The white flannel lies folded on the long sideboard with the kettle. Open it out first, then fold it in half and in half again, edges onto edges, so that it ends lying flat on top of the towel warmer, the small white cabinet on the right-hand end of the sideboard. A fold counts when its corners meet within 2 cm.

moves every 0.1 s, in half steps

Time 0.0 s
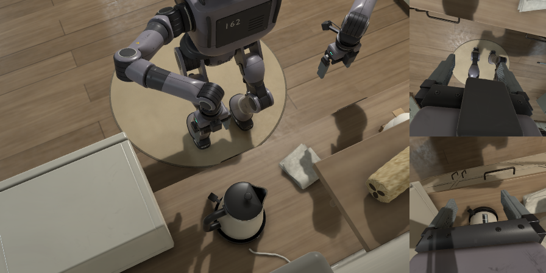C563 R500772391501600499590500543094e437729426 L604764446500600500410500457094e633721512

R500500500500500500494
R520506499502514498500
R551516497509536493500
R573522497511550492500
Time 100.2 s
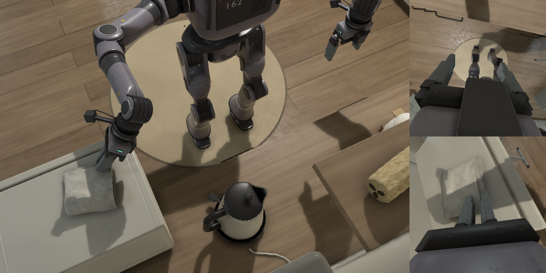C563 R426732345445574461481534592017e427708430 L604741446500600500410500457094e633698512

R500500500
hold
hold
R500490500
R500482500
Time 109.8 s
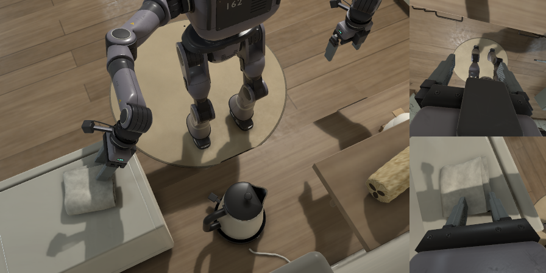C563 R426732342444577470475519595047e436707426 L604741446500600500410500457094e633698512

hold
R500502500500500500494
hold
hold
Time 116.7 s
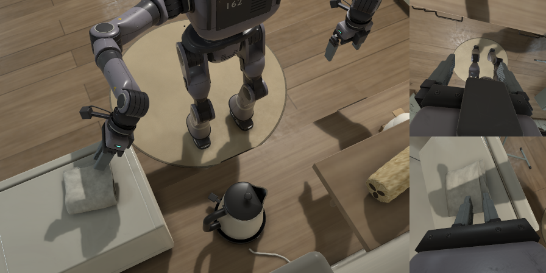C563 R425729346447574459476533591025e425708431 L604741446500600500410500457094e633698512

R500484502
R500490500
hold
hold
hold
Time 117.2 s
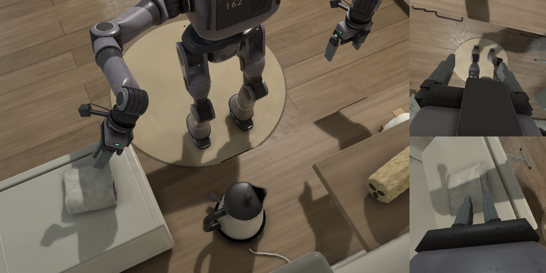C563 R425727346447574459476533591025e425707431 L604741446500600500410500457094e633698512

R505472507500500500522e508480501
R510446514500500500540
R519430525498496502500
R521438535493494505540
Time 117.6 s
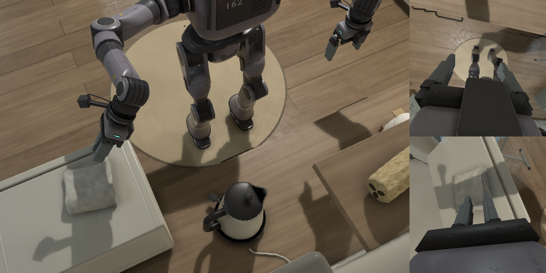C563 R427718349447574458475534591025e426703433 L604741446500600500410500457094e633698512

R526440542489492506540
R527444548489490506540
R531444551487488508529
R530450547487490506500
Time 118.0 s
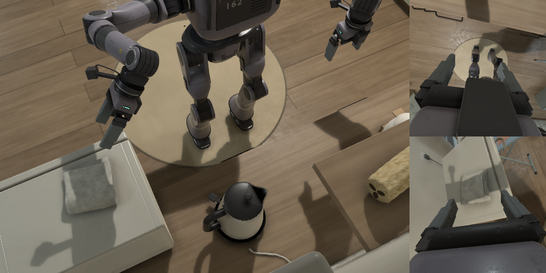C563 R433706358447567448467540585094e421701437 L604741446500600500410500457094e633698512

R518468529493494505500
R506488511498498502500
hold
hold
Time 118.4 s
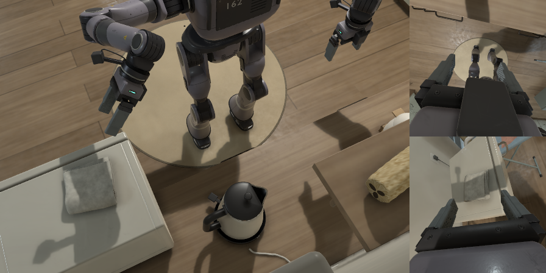C563 R435701362447564444464543583094e419700439 L604741446500600500410500457094e633698512

hold
hold
hold
hold
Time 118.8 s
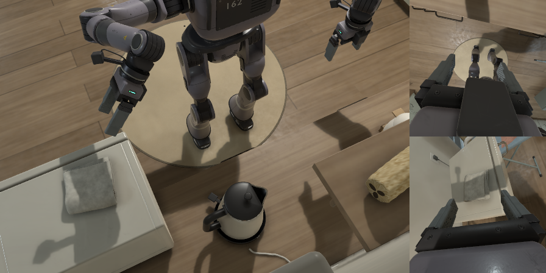C563 R435701362447564444464543583094e419700439 L604741446500600500410500457094e633698512

hold
hold
hold
hold
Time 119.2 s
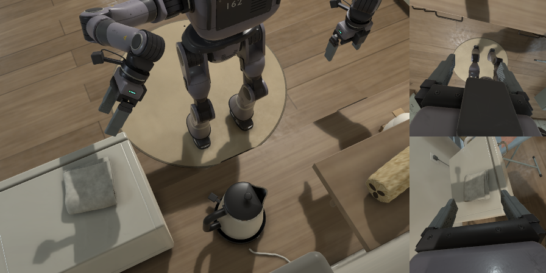C563 R435701362447564444464543583094e419700439 L604741446500600500410500457094e633698512

done
